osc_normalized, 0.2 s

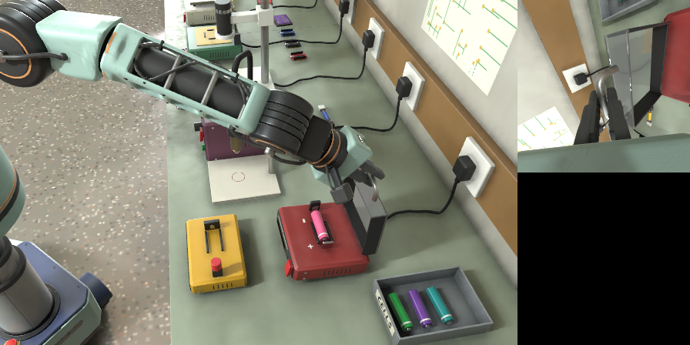R 858 436 169, 55 54 -64, -46 -45 -77, 10. Camera 987 -93 691, -42 57 -70, 81 58 -1

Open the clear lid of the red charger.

[-0.022, -0.023, 0.002, 0.000, 0.000, 0.000, 0.76]
